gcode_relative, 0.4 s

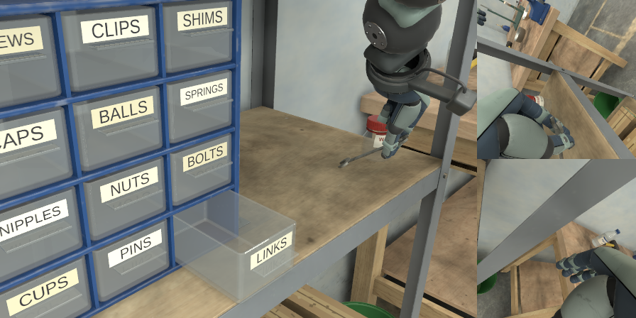R 528 92 222, 0 0 -100, 100 0 0, 81, tips 13 -10 103, 18 89 104, 3 90 105, -11 90 102. L 356 325 107, 15 18 -97, -77 64 0, 0, tips 13 -36 104, 14 -45 105, 6 -37 56, -8 -35 50. Camera -204 522 339, 91 -1 -40, 0 -100 1

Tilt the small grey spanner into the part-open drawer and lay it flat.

T1 G91 G1 X-0.3 Y0.1 Z0.1
T2 G91 G1 X-48.5 Y42.2 Z30.9 A1.0 B-1.0 C-5.6 S0.0
T2 M100 (thumb) 1.1 -3.3 -1.0
T2 M100 (index) 1.0 2.7 -1.0
T2 M100 (middle) 0.0 0.0 -1.1
T2 M100 (ring) 0.0 -1.2 -1.4
